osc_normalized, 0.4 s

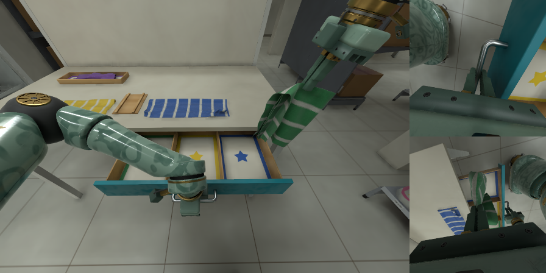R 567 -258 1035, 7 18 -98, -100 -1 -7, 3. L 398 36 724, 10 0 -99, 99 1 10, 12. Base. Head 0 46. Camera 234 0 1191, 70 0 -72, 0 -100 0

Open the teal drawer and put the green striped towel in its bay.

[0.000, 0.000, 0.000, 0.000, 0.000, 0.000, 1.00, -0.070, -0.001, 0.000, 0.001, 0.033, -0.001, 0.84, 0.000, 0.000, 0.000, 0.000, 0.000]
